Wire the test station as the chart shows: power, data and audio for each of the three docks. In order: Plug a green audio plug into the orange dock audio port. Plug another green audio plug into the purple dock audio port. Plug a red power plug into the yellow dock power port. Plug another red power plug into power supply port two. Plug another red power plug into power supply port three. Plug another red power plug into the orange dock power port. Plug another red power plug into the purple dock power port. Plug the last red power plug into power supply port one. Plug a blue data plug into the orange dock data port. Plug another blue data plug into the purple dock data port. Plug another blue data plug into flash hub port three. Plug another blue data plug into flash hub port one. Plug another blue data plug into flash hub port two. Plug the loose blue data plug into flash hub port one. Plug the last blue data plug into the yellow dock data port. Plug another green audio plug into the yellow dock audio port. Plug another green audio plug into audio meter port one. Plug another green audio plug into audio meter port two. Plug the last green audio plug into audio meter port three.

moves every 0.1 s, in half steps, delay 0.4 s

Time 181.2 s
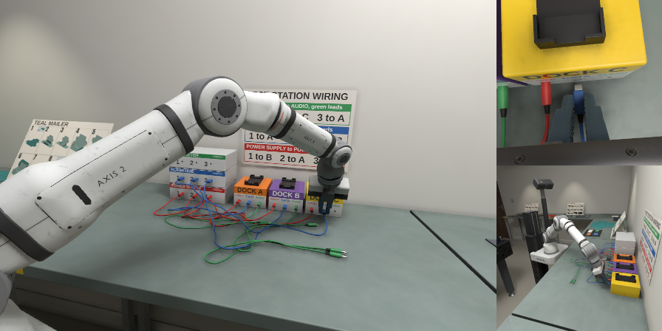C511 R567572441511589545597500477011e487495363

R504498512
R504498515
R503500517
R503500517
hold
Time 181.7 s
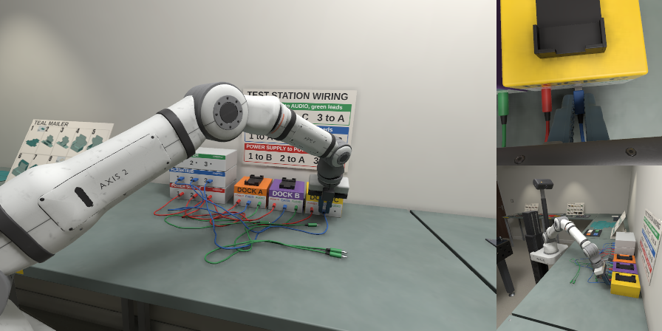C511 R568572443510589544597500477011e488497364

R501498506
R502498501
R499498497
R499498494
R498498492
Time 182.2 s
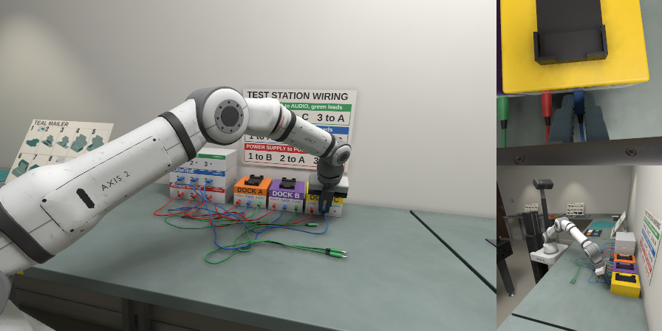C511 R568572444510589544597500477011e488499365

hold
hold
R499498494
R499498497
R501498503
